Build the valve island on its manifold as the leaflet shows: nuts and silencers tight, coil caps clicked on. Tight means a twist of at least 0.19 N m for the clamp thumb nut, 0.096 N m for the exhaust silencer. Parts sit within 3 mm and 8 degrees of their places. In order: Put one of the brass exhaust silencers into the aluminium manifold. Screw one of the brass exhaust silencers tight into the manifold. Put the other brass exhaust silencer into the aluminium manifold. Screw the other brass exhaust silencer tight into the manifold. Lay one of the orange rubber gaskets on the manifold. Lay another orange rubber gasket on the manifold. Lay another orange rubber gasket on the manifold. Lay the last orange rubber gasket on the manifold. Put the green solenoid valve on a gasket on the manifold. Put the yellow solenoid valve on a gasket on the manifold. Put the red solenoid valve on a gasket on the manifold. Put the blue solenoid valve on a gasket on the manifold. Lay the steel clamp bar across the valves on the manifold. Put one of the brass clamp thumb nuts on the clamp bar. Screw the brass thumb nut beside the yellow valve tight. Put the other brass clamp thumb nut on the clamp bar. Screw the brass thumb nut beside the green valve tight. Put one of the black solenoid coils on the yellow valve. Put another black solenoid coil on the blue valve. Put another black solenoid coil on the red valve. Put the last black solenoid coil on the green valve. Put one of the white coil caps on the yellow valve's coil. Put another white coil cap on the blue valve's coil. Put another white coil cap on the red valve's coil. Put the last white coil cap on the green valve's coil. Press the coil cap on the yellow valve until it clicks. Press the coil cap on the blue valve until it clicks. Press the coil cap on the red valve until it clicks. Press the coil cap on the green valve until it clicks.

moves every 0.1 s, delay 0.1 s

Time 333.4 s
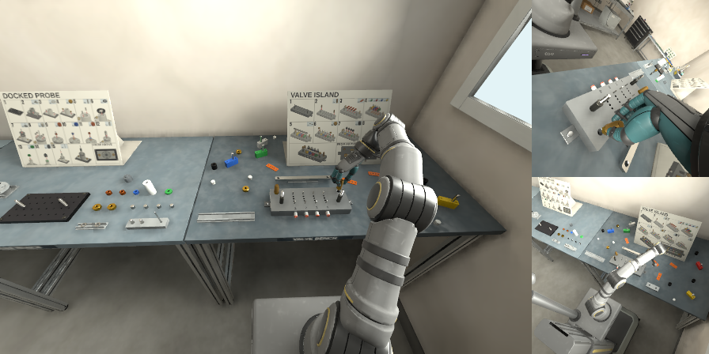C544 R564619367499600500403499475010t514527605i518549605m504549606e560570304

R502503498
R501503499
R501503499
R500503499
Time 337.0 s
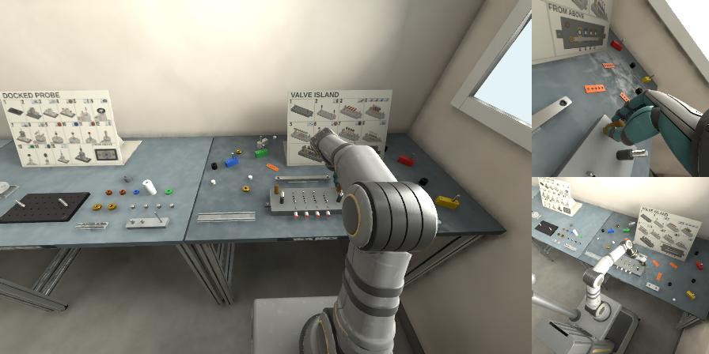C544 R567622367500600500600500496009t514527604i518548605m503549606e538554290

R501501498499559499500
R500501499499536499500i499496499m500496498
R500501499
Rt501513496
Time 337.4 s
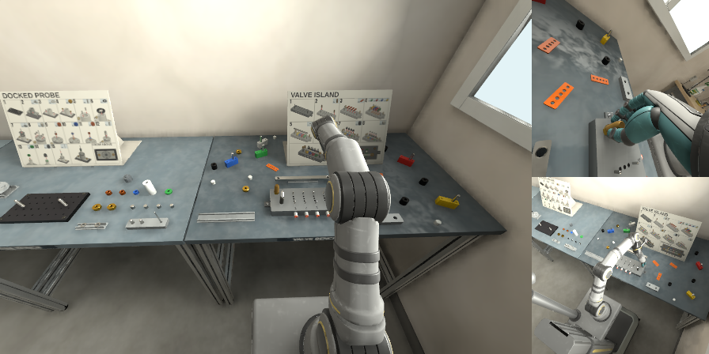C544 R567623366501600499574499432009t512526605i518547605m503549605e538565305

hold
hold
Rt501509498i500497499m501496499
Rt500502500i500499500m500499500
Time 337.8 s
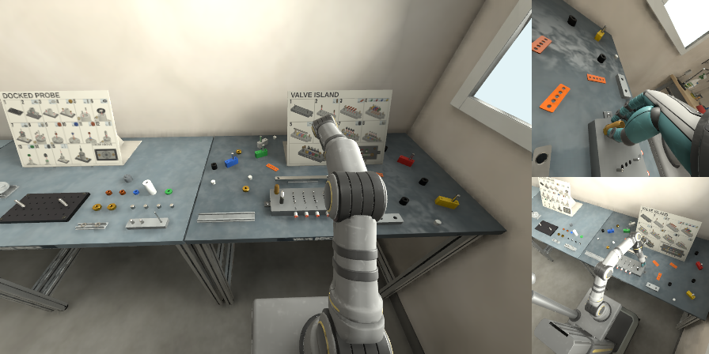C544 R567623366501600499571499430010t513526605i518548605m503549606e539566306

Rt500499500i500501500m500501500
Rt500499500i500502500m500502500
Rt500498500i500502500m500502500
Ri500503500m500503500
Rt499494500i500508500m500507500
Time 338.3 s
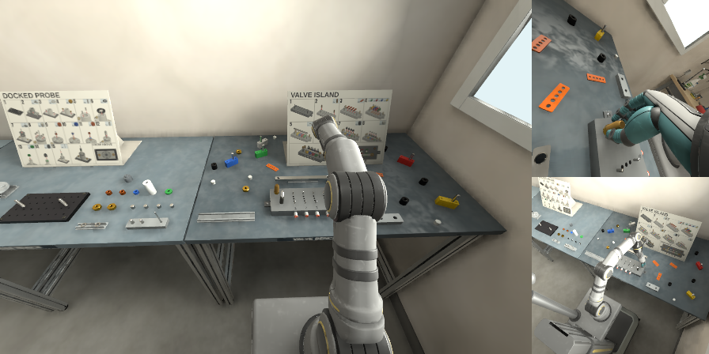C544 R567623366501600499571498430014t513523605i518550606m503551606e539566306

Rt500494499i500509499m500508499
Rt500496500i500507500
Rt500500499
Rt500501500
